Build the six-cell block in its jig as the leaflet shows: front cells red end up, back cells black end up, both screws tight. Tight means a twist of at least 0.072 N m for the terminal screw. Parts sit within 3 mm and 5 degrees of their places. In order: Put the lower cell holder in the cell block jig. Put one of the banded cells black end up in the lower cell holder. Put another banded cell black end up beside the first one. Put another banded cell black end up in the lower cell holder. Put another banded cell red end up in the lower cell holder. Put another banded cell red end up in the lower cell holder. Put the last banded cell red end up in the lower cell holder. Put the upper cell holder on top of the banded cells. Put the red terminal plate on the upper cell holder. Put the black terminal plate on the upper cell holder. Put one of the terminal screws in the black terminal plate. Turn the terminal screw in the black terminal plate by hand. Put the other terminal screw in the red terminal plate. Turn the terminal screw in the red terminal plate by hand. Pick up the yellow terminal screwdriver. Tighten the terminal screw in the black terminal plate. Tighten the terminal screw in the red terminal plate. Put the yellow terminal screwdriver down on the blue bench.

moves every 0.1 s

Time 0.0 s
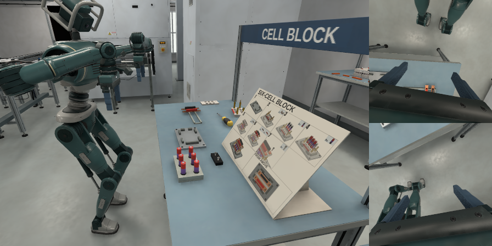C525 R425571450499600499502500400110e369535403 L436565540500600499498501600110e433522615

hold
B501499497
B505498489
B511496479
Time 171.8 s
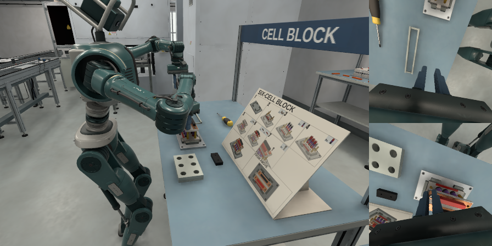C525 R503601451500600501437499577013e491555377 L491575529501600500402501482020e451520594

R501500499500478499500
R501500499500457500500
R503500498500446500500
R503500498500442500500
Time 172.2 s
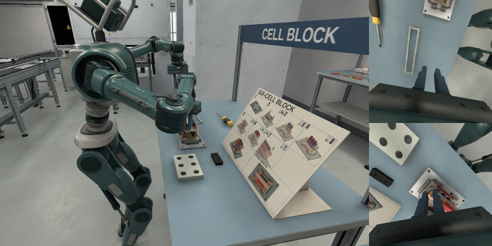C525 R503601451500600501410499543012e491553377 L491575529501600500402501482020e451520594

R503500499500441500500
R502500500500441500500e502492500
R502500501500442500500
R502499501500442500500
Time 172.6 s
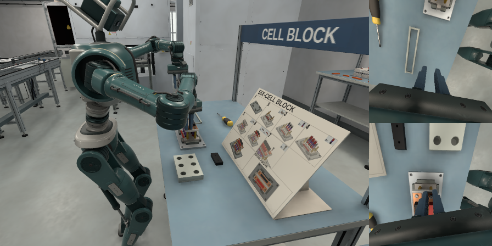C525 R505601451499600501415499448012e492551377 L491575529501600500402501482020e451520594

R501500502500443500500
R501500502500451500500
R501500502500465500488
R500500500500494500500
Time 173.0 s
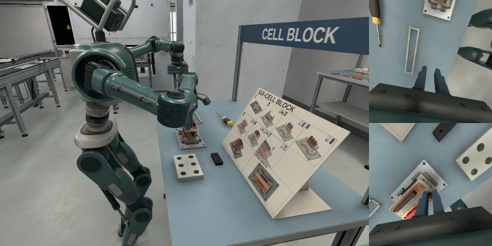C525 R505601452499600500465499406011e493550378 L491575529501600500402501482020e451520594

R499500498500522500500
R498500498500543500500
R498500498500554500500
R498500499500558500500e499502499
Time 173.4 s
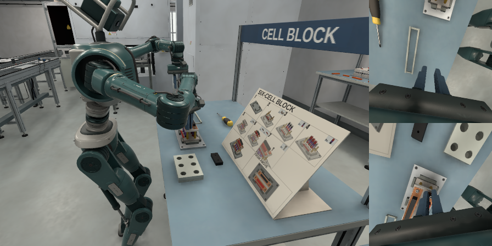C525 R505601452499600500432500427008e492551377 L491575529501600500402501482020e451520594

R498500499500558500500
R498500500500559500500
R498500500500559500500
R499500501500558500500
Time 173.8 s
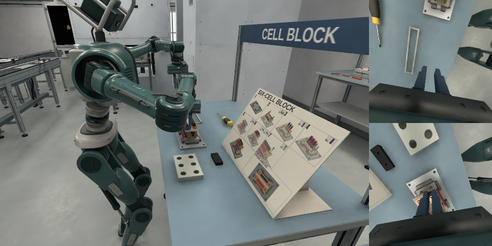C525 R504601451499600501402499517008e492553377 L491575529501600500402501482020e451521594

R499500502500557500500
R500500502500549500500
R501501501500538499500
R501501500500521499500
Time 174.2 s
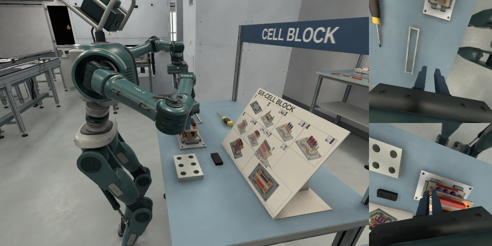C525 R502600451500600501433499575008e491555378 L491575529501600500402501482020e451520594

hold
hold
hold
R503501499500486500514e501495499
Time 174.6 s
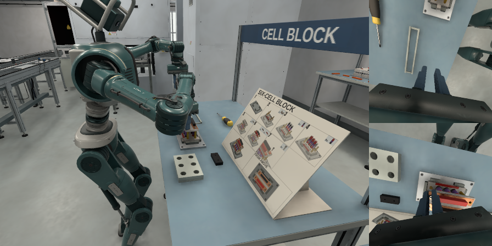C525 R502601451500600501443499582008e491555378 L491575529501600500402501482020e451521594

R503501498500469500504
R503500498500455500500
R502500499500446500500
R503500499500442499500
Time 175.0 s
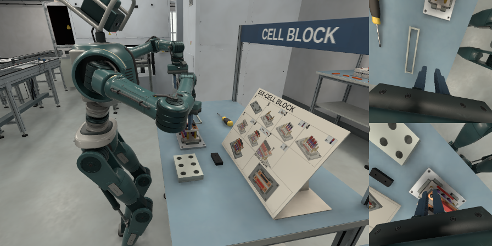C525 R503601451499600501410499543012e492553377 L491575529501600500402501482020e451521594

R502499499500442500500
R502500500500441500500
R502500501500441500500
R502500501500442500500
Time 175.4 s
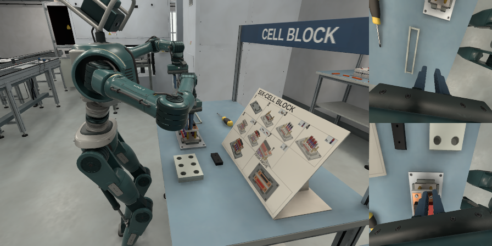C525 R504601451499600501410499457012e492551377 L491575529501600500402501482020e451521594

R501500501500443500500e502493501
R501500502500451500500
R501500502500465500488
R500500500500494500500
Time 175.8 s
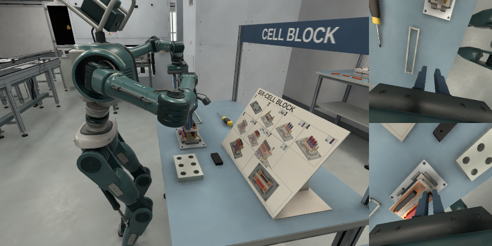C525 R505601453499600500470500405009e493549377 L491575529501600500402501482020e451521594

R499500498500523500500
R498500498500543500500
R498500498500554500500
R498500499500558501500
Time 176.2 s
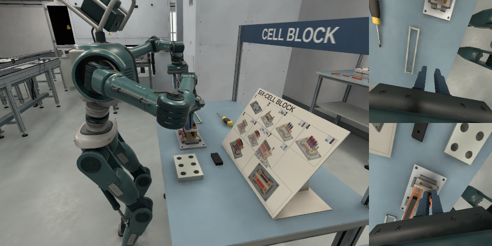C525 R505601452499600500432500427008e492551377 L491575529501600500402501482020e451521594

R498500499500559501500
R498500500500558500500
R498500501500558499500e499502499
R498500501500559500500
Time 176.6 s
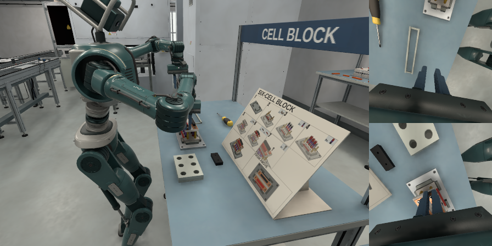C525 R503601451500600501401499517008e492553377 L491575529501600500402501482020e451520594

R499500502500557500500
R500500502500549500500
R501500501500535499514
R502500500500506499504
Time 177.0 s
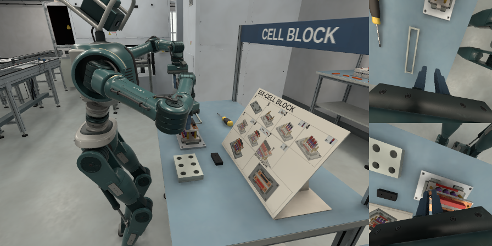C525 R503601451500600501437499577011e491555378 L491575529501600500402501482020e451520594

R502500499500478500500
R502500498500458500500
R502501498500446500500
R502501499500442500500
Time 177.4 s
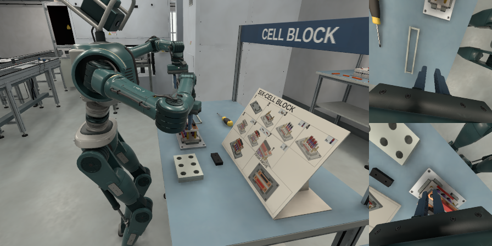C525 R504601451500600501406499533012e491553377 L491575529501600500402501482020e451520594

R502500500500442500500
R502500500500442500500e502492500
R502500501500441500500
R502500501500441500500
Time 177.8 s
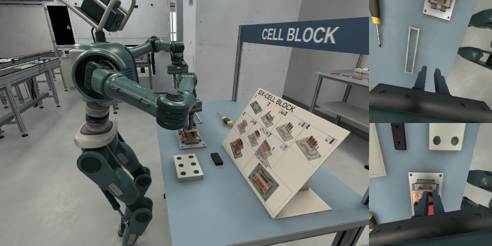C525 R504601451499600500415499448012e492551377 L491575529501600500402501482020e451521594

R501500502500443500500
R501499502500452500500
R501500501500465500488
R500500500500493500500
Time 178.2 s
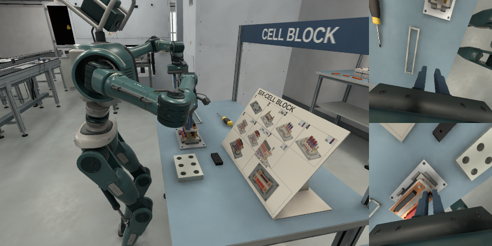C525 R505601452499600500465499406011e493550378 L491575529501600500402501482020e451521594

R499500498500523501500
R499500498500544501500
R498500498500554500500
R498500498500558500500e498502498
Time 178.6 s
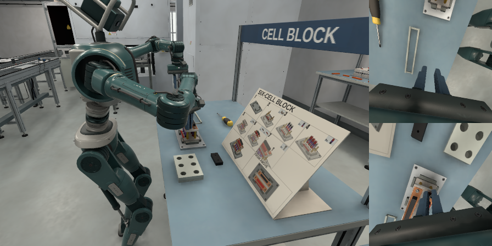C525 R505601452499600500432499427008e492551377 L491575529501600500402501482020e451521594

R498500499500558500500
R498500500500558500500
R499500500500559500500
R499500501500558500500
